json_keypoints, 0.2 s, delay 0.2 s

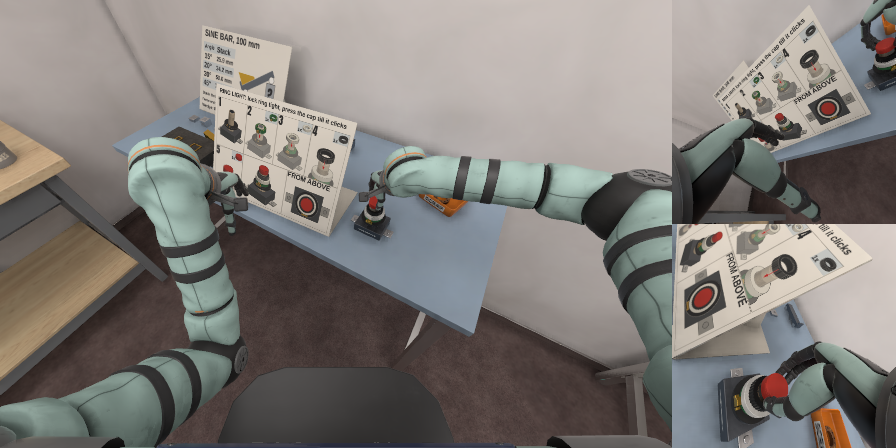R 544 -103 969, 0 0 -100, 99 14 0, 27, tips 13 19 104, 19 59 105, 4 59 105. L 432 193 1064, 0 0 -100, -100 0 0, 81, tips 13 10 103, 18 -89 104, 3 -90 105. Base. Head 0 50. Camera 91 -1 1463, 61 0 -79, 0 -100 0
{"right": {"points": [544.2, -103.4, 1089.0, 520.9, -106.5, 968.9, 568.0, -100.1, 969.0], "thumb": [12.8, 18.9, 104.3], "index": [18.6, 59.3, 105.3], "middle": [3.8, 58.6, 104.9]}, "left": {"points": [432.4, 193.1, 1184.1, 381.8, 193.2, 1064.3, 482.4, 193.2, 1064.0], "thumb": [12.7, 10.3, 103.3], "index": [17.8, -89.0, 104.3], "middle": [3.4, -89.5, 105.2]}, "base": [0.0, 0.0, 0.000], "head": [-0.002, 0.873]}

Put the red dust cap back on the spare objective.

{"right": {"points": [543.5, -103.2, 1098.3, 527.7, -105.2, 978.3, 559.7, -100.9, 978.3], "thumb": [15.7, 43.9, 96.3], "index": [17.4, 42.2, 100.4], "middle": [3.8, 50.6, 101.9]}}
